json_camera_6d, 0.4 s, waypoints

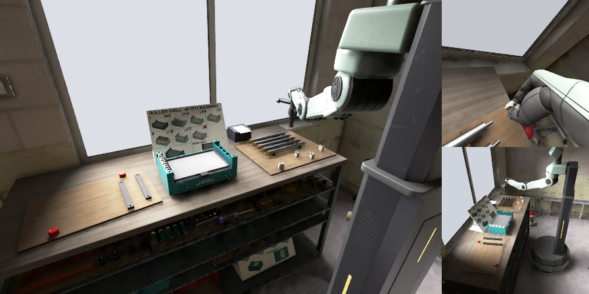R 470 -155 1537, 1 90 44, 47 -39 79, 1, tips 19 42 148, 21 71 150, 8 54 76, -13 51 67. Base. Camera 633, -1 -90 -44
{"arm": {"position": [0.470, -0.155, 1.537], "rotation": [-0.882, -0.201, 0.425, 0.471, -0.395, 0.789], "gripper": 0.001, "thumb": [0.019, 0.042, 0.148], "index": [0.021, 0.071, 0.150], "middle": [0.008, 0.054, 0.076], "ring": [-0.013, 0.051, 0.067]}, "base": [0.000, 0.000, 0.000]}

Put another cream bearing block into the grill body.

{"arm": {"position": [0.468, -0.242, 1.494], "rotation": [-0.882, -0.201, 0.426, 0.471, -0.394, 0.789], "gripper": 0.000, "thumb": [0.020, 0.050, 0.146], "index": [0.022, 0.064, 0.147], "middle": [0.008, 0.054, 0.076], "ring": [-0.013, 0.051, 0.067]}, "base": [0.000, 0.000, 0.000]}
